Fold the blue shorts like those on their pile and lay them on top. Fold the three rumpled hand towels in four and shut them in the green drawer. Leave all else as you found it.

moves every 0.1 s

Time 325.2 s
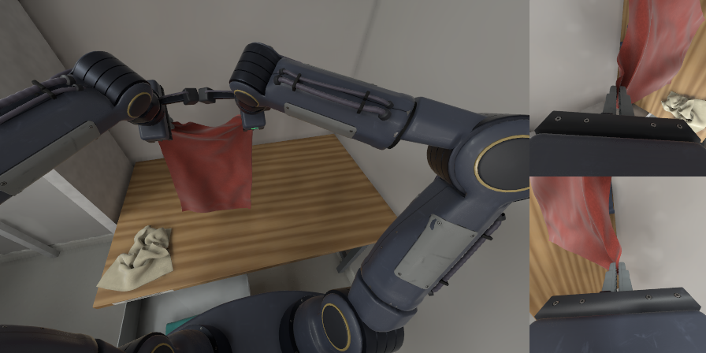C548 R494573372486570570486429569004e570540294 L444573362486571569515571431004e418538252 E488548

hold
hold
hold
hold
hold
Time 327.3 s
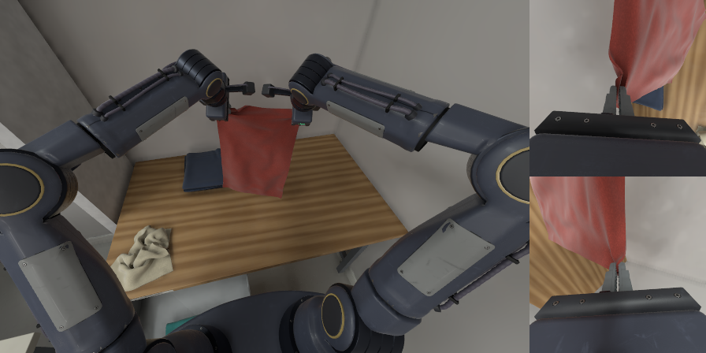C548 R532582390506571570507429570004e578540288 L478582396507571570494571429004e426551293 E488548

R521504509500505500500 L517504517501505501500
R515502506500504499500 L512503512501503501500
R507500502 L506501506501502500500
L501499501500501500500
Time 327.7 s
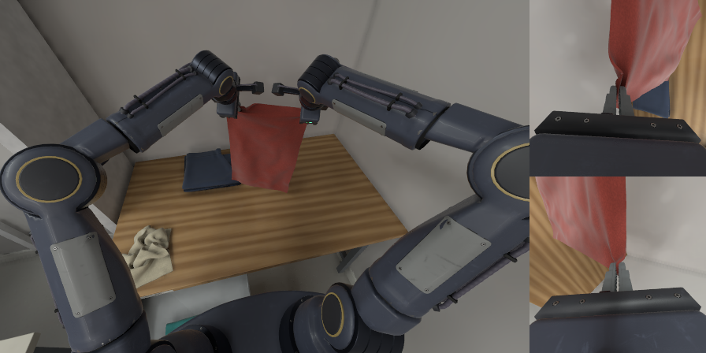C548 R539584393510571570510429570004e578541288 L484584402510570570490571430004e431555299 E488548

R500499498
hold
hold
hold
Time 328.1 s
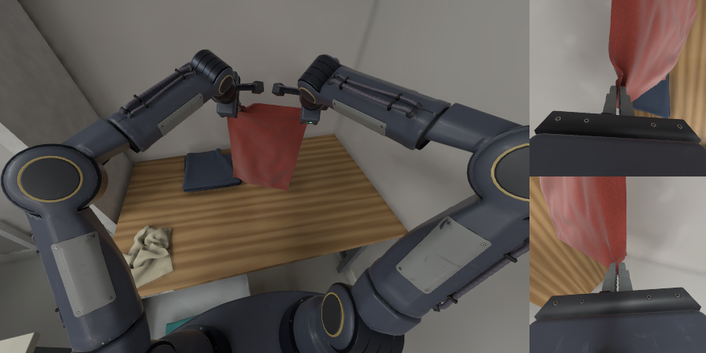C548 R539584393510571570510429570004e578541288 L484584402511571570490571430004e431555299 E488548

L498499499
R499499498
hold
L498499498
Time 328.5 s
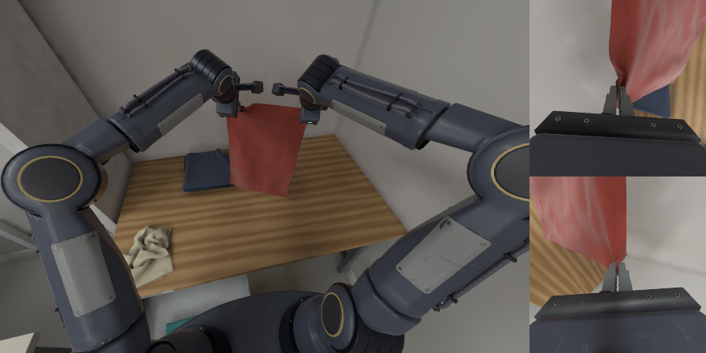C548 R539584393510571570510429570004e578541288 L484584402511571570490571430004e431555299 E488548

hold
hold
hold
hold
